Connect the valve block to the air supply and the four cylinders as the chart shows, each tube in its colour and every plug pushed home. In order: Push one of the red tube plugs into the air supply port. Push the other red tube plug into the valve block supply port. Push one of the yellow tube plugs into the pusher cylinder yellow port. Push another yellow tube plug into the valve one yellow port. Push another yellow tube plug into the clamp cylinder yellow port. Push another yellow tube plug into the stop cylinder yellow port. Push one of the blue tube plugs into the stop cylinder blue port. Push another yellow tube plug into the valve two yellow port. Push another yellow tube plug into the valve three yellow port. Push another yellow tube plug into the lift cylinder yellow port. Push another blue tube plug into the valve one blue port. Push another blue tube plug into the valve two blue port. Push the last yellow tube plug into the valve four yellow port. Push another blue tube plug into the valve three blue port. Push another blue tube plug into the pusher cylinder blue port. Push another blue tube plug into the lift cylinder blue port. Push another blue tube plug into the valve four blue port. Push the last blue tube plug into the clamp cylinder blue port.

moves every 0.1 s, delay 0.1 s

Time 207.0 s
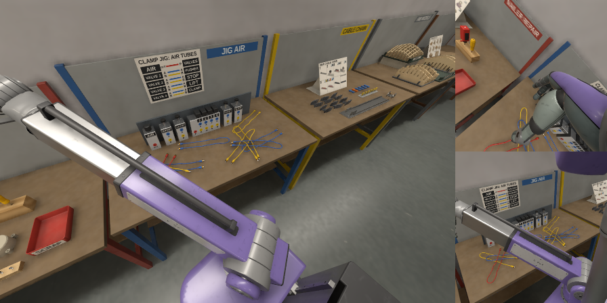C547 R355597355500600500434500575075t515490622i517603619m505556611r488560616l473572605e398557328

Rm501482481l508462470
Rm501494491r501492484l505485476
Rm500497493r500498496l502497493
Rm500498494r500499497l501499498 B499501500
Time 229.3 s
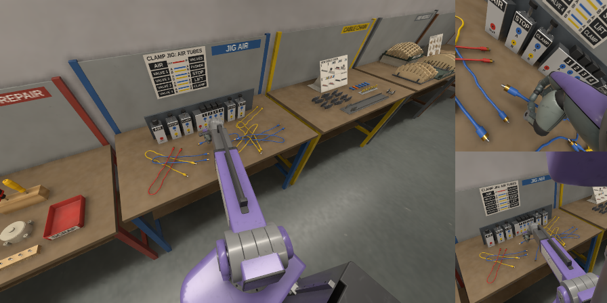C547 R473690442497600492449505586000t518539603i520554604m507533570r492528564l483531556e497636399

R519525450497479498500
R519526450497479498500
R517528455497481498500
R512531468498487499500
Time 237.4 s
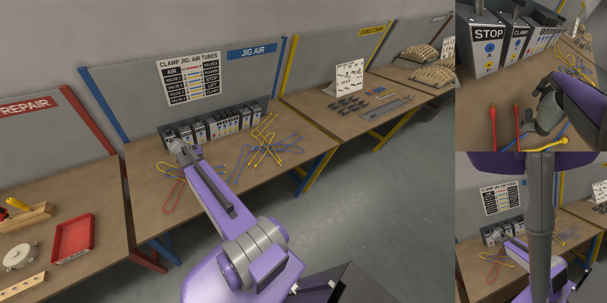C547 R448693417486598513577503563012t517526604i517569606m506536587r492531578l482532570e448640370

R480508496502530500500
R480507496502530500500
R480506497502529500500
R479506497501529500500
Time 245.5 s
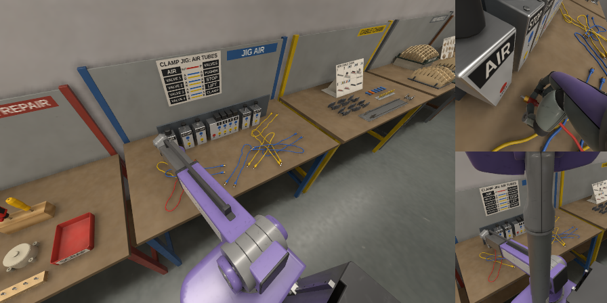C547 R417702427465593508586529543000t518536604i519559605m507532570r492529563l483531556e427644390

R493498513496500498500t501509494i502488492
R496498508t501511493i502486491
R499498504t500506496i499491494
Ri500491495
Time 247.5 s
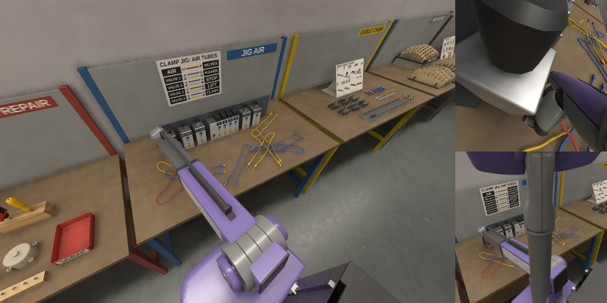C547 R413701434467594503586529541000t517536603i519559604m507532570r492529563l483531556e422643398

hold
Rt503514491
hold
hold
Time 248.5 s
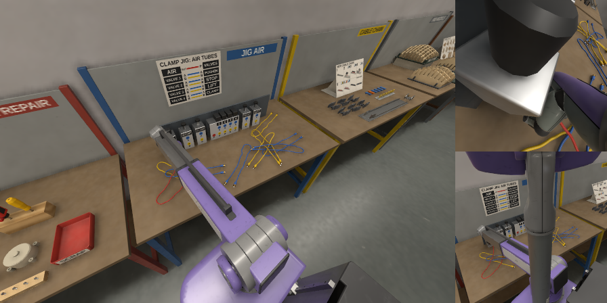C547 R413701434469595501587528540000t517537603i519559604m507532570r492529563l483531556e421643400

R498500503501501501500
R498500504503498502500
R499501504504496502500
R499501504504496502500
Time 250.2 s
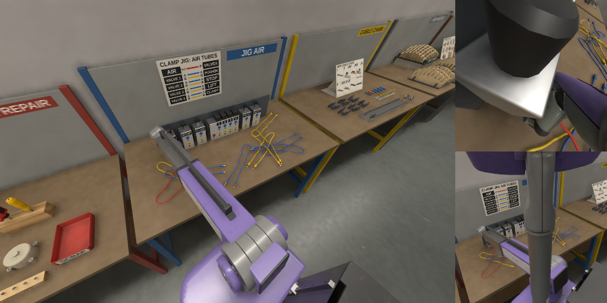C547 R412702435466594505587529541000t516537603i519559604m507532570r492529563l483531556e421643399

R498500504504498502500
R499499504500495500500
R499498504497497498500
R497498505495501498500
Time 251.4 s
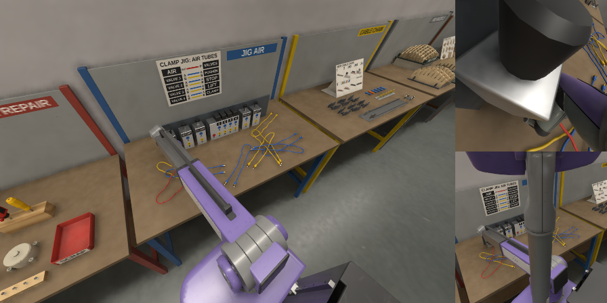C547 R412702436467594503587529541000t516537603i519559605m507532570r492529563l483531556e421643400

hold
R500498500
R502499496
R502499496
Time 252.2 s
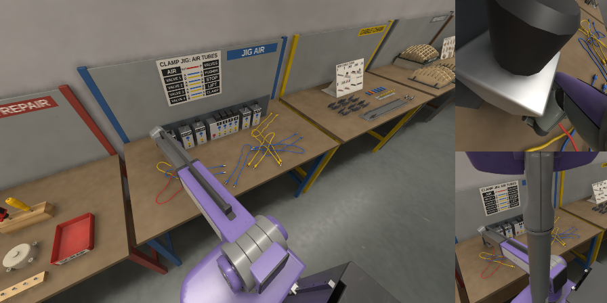C547 R412702434467594503587529541000t518537603i519559605m507532570r492529563l483531556e422643398

Ri504483488
hold
R501499499
hold
hold
hold
R501499500
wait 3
R501499499t500510494i503488492
R501498499t500503498i501496498r499500500
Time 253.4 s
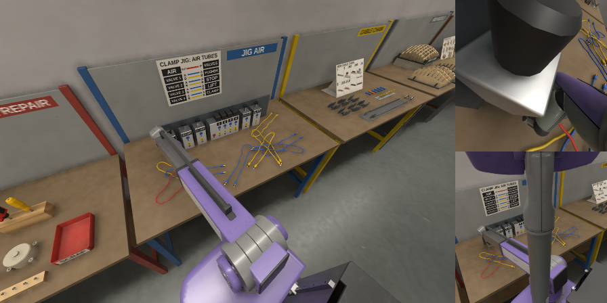C547 R412702435467594503587529541000t518537603i519559605m507532570r492529563l483531556e422643399

R502497498t500499500i500501500r500500499
Rr501500500
Rt500499500r500500499
Rt500499500i500500499
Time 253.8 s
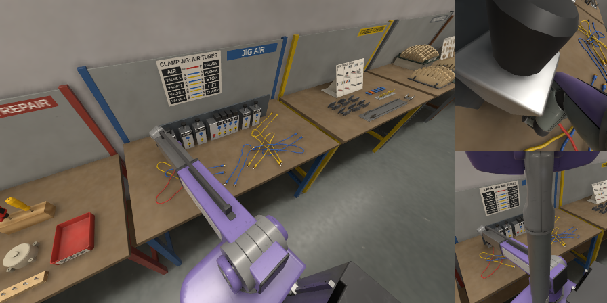C547 R413701434467594503587529541000t518535604i518561605m507532570r493529564l483531556e422643398

Rt500496500i500503500m500500501r499500501
Rt500492499i499507500m500501507r500500504l500500506
Rt499490500i498509501m500501506r499501510
Rt499495500i499506500m500502509r499501508l500500506
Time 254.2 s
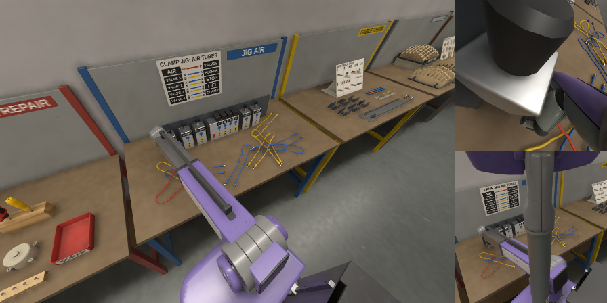C547 R413701434467594503587529541008t518528603i518567605m507533575r492529568l483531560e422643398

Ri500502500m500502506l500501508
Rm500503506r500502506
Rm500501506r500501503l500500503
Rm500501506r500501503l500501502
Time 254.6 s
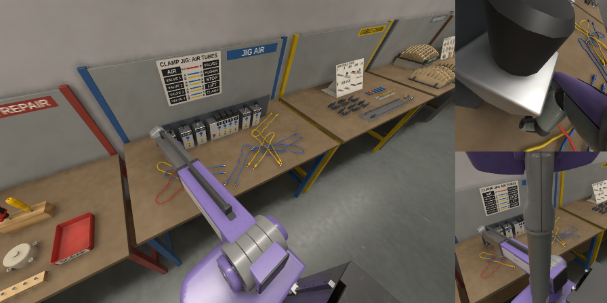C547 R413701434467594503587529541012t517526604i518570606m507536582r492531576l482532567e422643398

R501496499l500501504
R501490498l500501502
R503482495l500500502
R509475489500502499500l500500502
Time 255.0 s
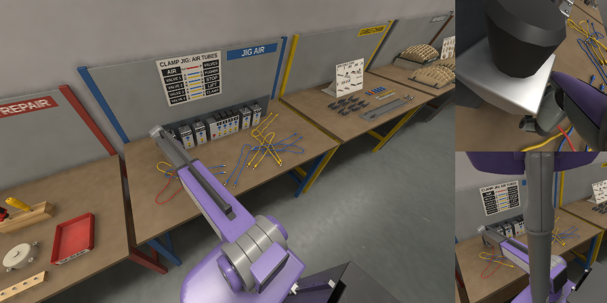C547 R413698434467594503587529541012t517526604i518570606m507536586r492531578l482532569e422640397

R516473482500505498500m500501501
R526481476500512494500l500500501
R533492474500519491500
R536502475499523489500
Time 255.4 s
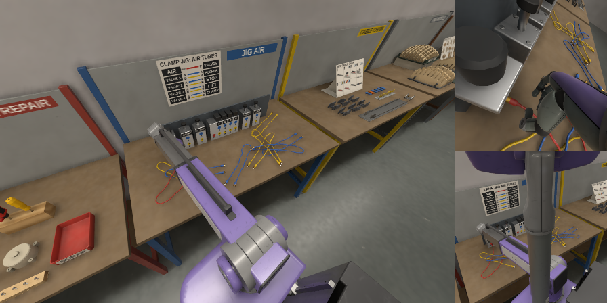C547 R421691426474596507593523529012t517526604i518570606m507537587r492531578l482532570e425635391

R536507476498524489500
R535510477497524489500
R534512478497524489500
R531512480496522490500
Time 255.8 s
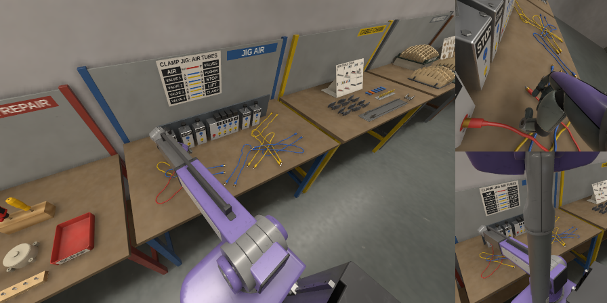C547 R434694418489599511599511499012t517526604i518570606m507537587r492531578l482532570e428639389

R527512482496519491500
R521509485496514493500
R515507489497510495500
R508504494498506498500
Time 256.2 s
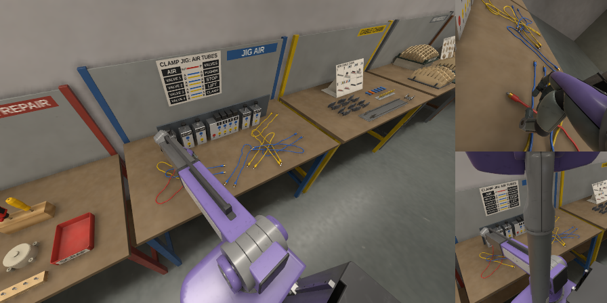C547 R443698412501600508598501479012t517526604i518570606m507537587r492531578l482532570e430644390

hold
hold
R501499500
R503502503500499499500
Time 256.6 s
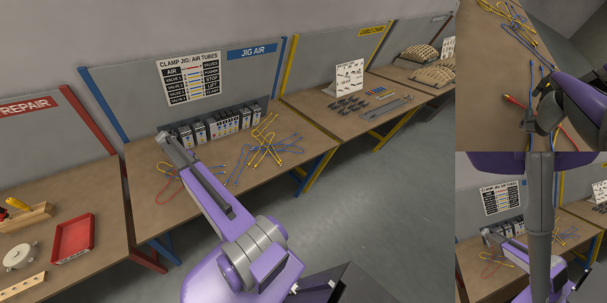C547 R444699411501600507597500477012t517526604i518570606m507537587r492531578l482532570e430645391

R505508508
R506514513500498498500
R507518516499498498500
R507519515499498498500
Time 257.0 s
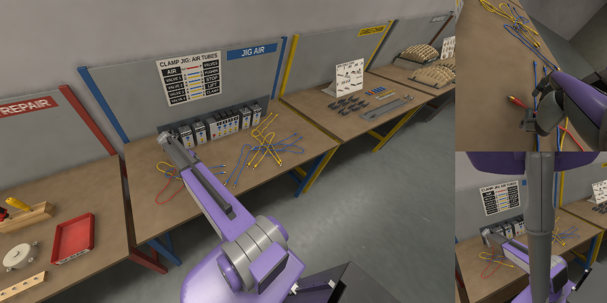C547 R445703415503600507598498479012t517526604i518570606m507537587r492531578l482532570e430649394

R506520511
R504516506
R502513503
R501508501
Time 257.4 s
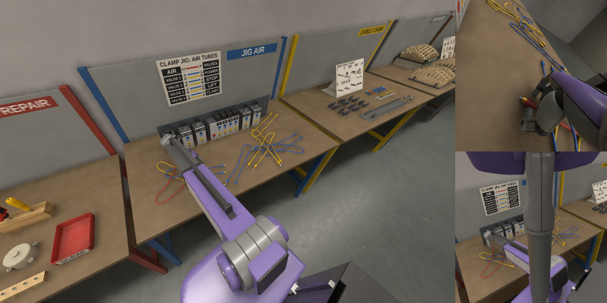C547 R447710419504600506598497480012t517526604i518570606m507537587r492531578l482532570e431655398

R501504500
R501501500
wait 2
R500502499t501502501i500498500
R500502498t500505501i500495500
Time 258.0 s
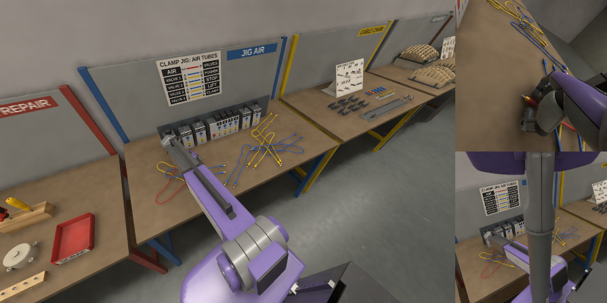C547 R447711419504600506598497480012t517526604i518569605m507537587r492531578l482532570e431657398

R500502497
Ri500495500
Rt500502500i501495499
Ri501495499
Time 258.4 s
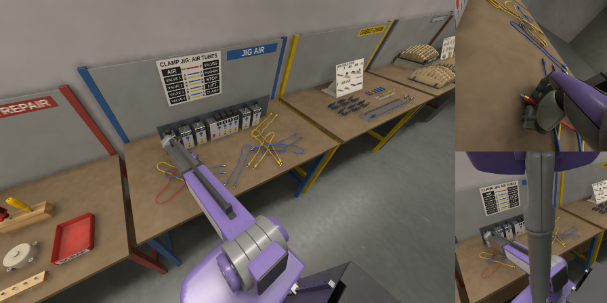C547 R447711418504600506598497480004t518531604i518563605m507537587r492531578l482532570e431656397

R501502500t500502500i501495499
Rt500503501i501496499
Rt500504501i501496499
Rt500501500i500498499
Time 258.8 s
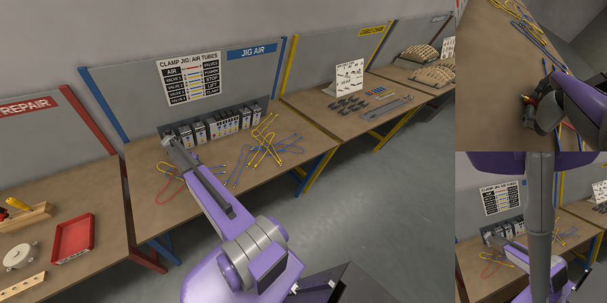C547 R447711418504600506598497480000t518533603i519559604m507537587r492531578l482532570e431657397

Rt501507497i501492495m500498497r500499497l501500498
Rt501513494i502487491m500498496r500499496l501499496
Rt502515493i503486490m500498496r500499496l502499496
R501497500i503484489m500498496r500499496l502499496
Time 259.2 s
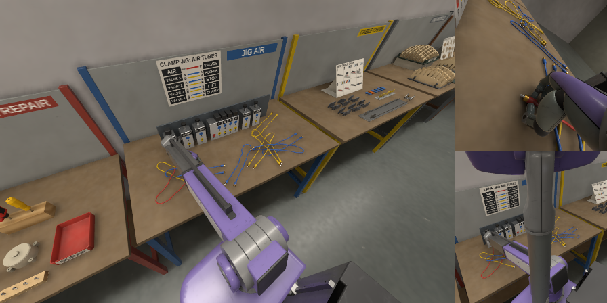C547 R447712418504600506598497480000t518536602i520558603m507535583r492530575l483531567e431657397

R501491500t502514493m500498496r500499496l502500496
R504481498501499500500m500498496r500499496l501499496
R510471494501497501500m500499496r500499496l501499496
R521465489502495502500t502514491m500499496r500499496l500499496
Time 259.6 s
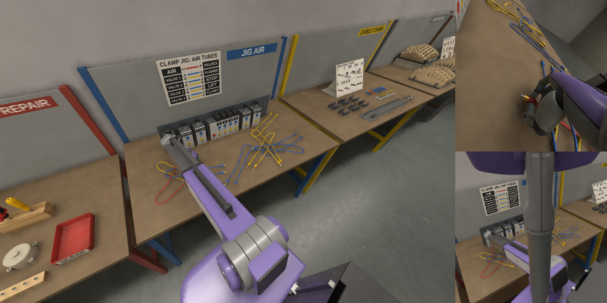C547 R448706418504600507598498481000t518536603i520558604m507533579r492529571l484530562e432652396

R534463484502493504500m500499496r500499496
R545465484503490507500m500499496r500499496
R551469490504487509500m500499496r500499496l500501499
R553478503505483511500
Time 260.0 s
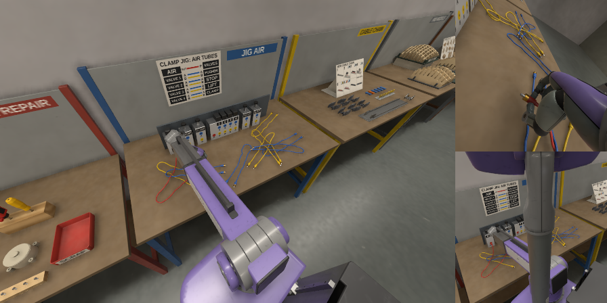C547 R462693413494599510600506493000t519536603i520558604m507532574r492528567l483530558e450639385

R551489520505481512500t501514491m500500497r500500497l500501499
R548498535504480513500
R544503544503481514500
R539507548502481514500m500501498r500501498
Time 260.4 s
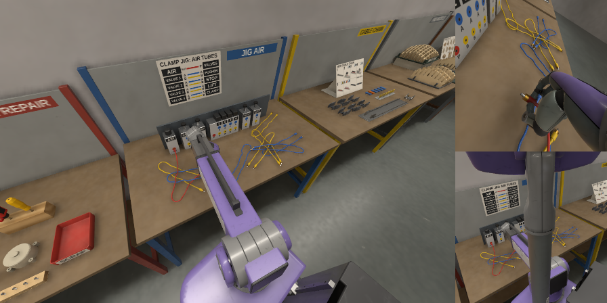C547 R479691423475596511596523518000t519536604i520558604m507532571r492528565l483531557e475634386

R534513550502482513500
R524517551501484511500
R511521552501487508500
R498520549500490505500
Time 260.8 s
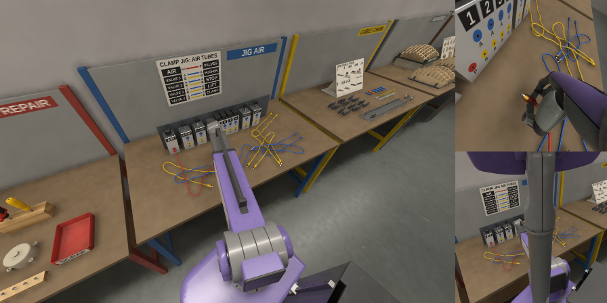C547 R488696442459591505585536537000t519536604i520558604m507532569r492529564l483531557e491638401

R490517543501493502500
R488511533501495500500
R490508522501497500500
R494505513500498500500
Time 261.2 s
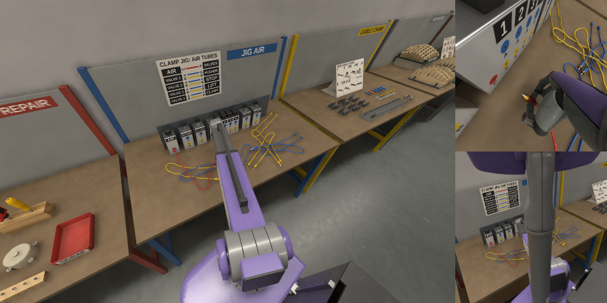C547 R484702455458591502582537544000t519536604i520558604m507532569r492529564l483531557e489643414

hold
hold
hold
hold
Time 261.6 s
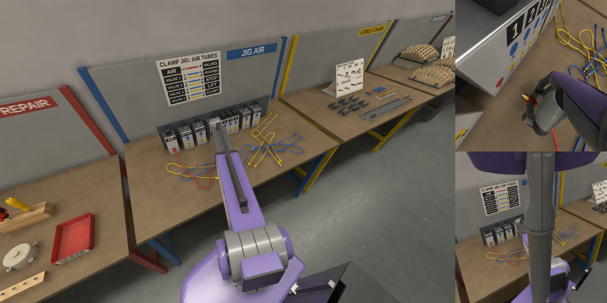C547 R484702456458591501581537545000t519536604i520558604m507532569r492529564l483531557e489643416

hold
hold
R500499499
hold
hold
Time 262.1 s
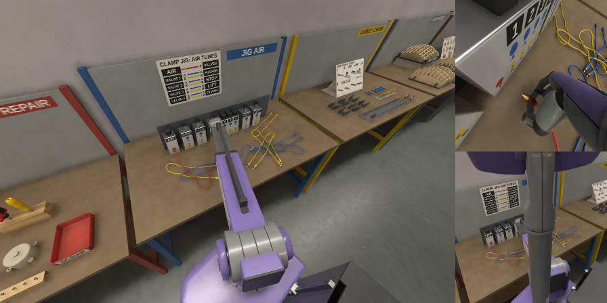C547 R483702456458591501581537545000t519536604i520558604m507532569r492529564l483531557e489643415

R498499503497499499500
R496498507495498497500
R494498512492498496500
R493498514492498495500
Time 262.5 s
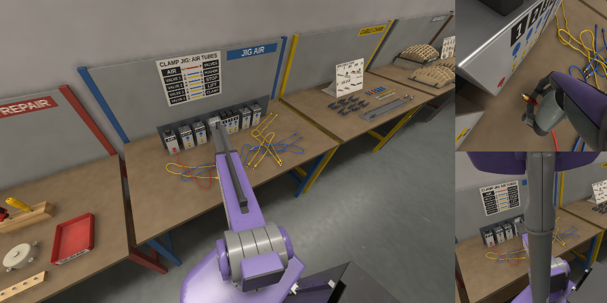C547 R483702458460591497582537544000t519536604i520558604m507532569r492529564l483531557e486643421

R493498515492498495500
R493497514493497496500t501515490i503484490r499500498
R494497512494498497500
R496498509496499498500
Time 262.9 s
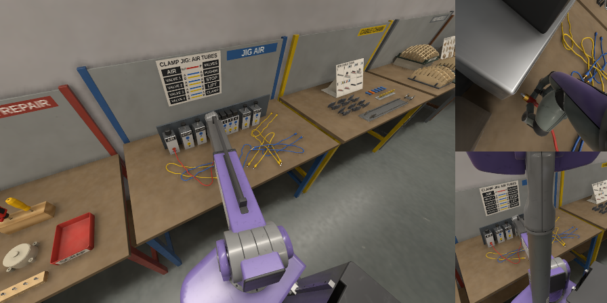C547 R480702463465593487582537543000t519536604i519558604m507532569r492529564l483531557e481642431

R497499506
hold
hold
hold
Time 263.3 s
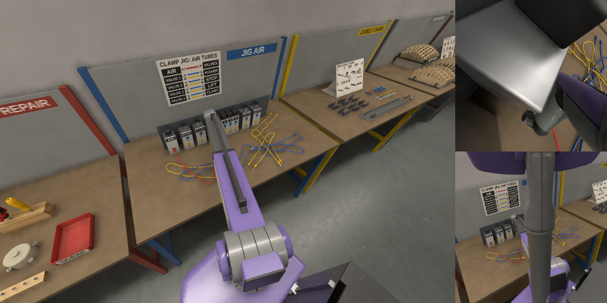C547 R479702465467593484583537542000t519536604i519558604m507532569r492529564l483531557e480642434

hold
hold
hold
hold
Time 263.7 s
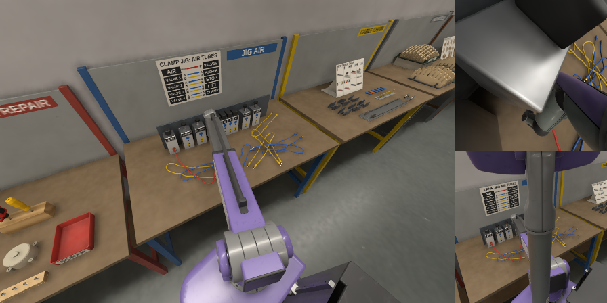C547 R479702465467593484583537542000t519536604i519558604m507532569r492529564l483531557e480642433

hold
hold
R500499500
R500498502
R499498504t500515490i504483489
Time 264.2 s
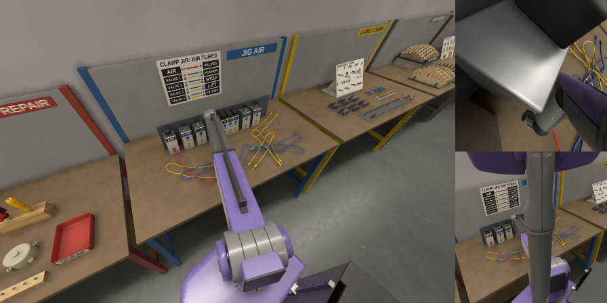C547 R479702465467593484583537542000t519536604i519558604m507532569r492529564l483531557e480642434

R499498505
R498499504
R498499504
R497499504
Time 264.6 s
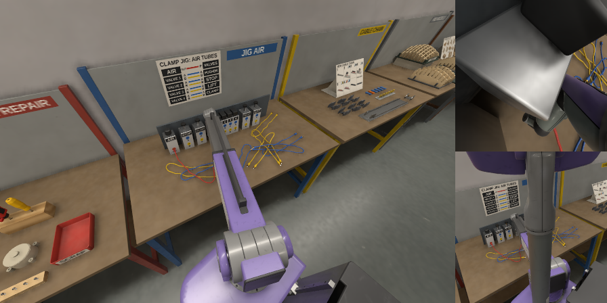C547 R478702467467593484583537542000t517536603i519559605m507532569r492529564l483531557e479642436

hold
R499499501
R499499501
hold
hold
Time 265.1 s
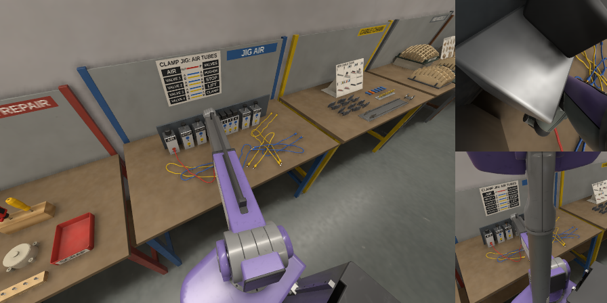C547 R478702468467593484583537542000t516537603i519559605m507532569r492529564l483531557e479642436

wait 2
R498499502
hold
R497498503499499500500
R497498503497498499500
R497498504496499498500
